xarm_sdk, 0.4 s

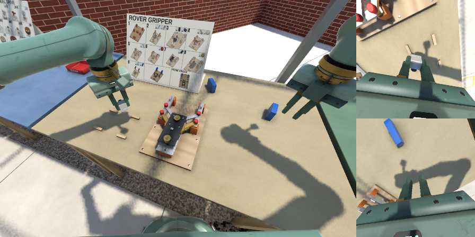R 423 -340 151, 0 0 -100, -76 -65 0, 19. L 511 191 105, 0 0 -100, -56 83 0, 25. Base. Camera 183 -2 432, 62 -1 -78, -2 -100 0
right.set_servo_cartesian([423.3, -340.4, 151.0, 180.0, 0.1, -49.6])
right.set_gripper_position(146)
left.set_servo_cartesian([511.1, 190.7, 104.7, 179.8, 0.0, -146.3])
left.set_gripper_position(193)
base.move(0.0, 0.0, 0.0)

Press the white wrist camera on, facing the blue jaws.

right.set_servo_cartesian([423.0, -340.3, 151.3, 180.1, 0.0, -49.5])
left.set_servo_cartesian([471.9, 112.9, 117.1, 180.0, -0.5, -170.7])
left.set_gripper_position(103)
base.move(0.1, 0.1, 0.0)
